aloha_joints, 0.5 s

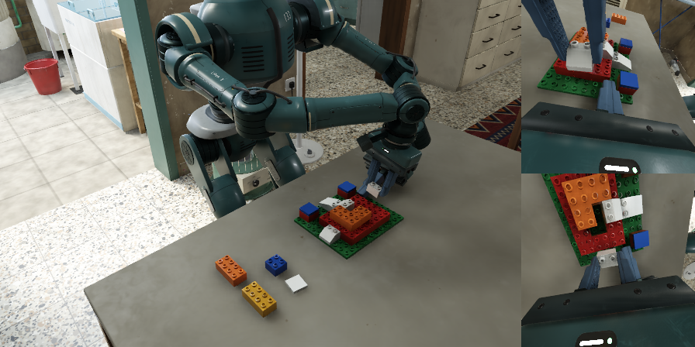R joints 80 5 -80 59 -98 102 144, 517 -25 72, -16 -8 -98, -99 2 16, 30. L joints 53 35 -75 86 -55 42 -77, 471 -11 21, -1 -91 -41, -100 1 -1, 0. Torso joints 340. Base. Camera 952 -687 626, -66 50 -56, 63 78 -4
[0.932, 0.606, -1.304, 1.493, -0.965, 0.739, -1.336, 0.00, 1.400, 0.088, -1.397, 1.036, -1.712, 1.784, 2.519, 0.28, 0.340, 0.000, 0.000, 0.000]

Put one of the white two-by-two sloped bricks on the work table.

[0.961, 0.628, -1.319, 1.531, -0.985, 0.736, -1.284, 0.00, 1.362, 0.461, -1.367, 1.480, -1.710, 1.770, 2.578, 0.00, 0.340, 0.000, 0.000, 0.000]
